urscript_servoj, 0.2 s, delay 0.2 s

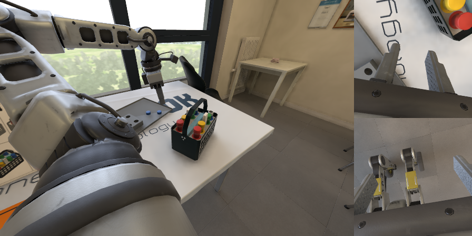R joints 107 49 -70 112 -65 115 -109, 351 -198 1047, 0 0 -100, 0 -100 0, 110. L joints 43 128 -42 116 -61 75 -24, 269 486 969, 18 -3 -98, -36 -93 -4, 38. Torso joints 302. Base. Head 58 36. Camera 86 74 1191, 43 69 -59, 85 -53 0
servoj([1.8721, 0.8538, -1.2195, 1.9493, -1.1364, 2.0131, -1.9106]) # right
rq_move(0) # right
servoj([0.7544, 2.2254, -0.7404, 2.0170, -1.0629, 1.3004, -0.4121]) # left
rq_move(167) # left
set_torso([0.302])
set_base([0.000, 0.000, 0.0000])
set_head([1.0116, 0.6266])

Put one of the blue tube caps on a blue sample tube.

servoj([0.5112, 2.0254, -0.5820, 1.7289, -1.2342, 1.4510, -0.6625]) # left
set_head([1.0103, 0.6270])
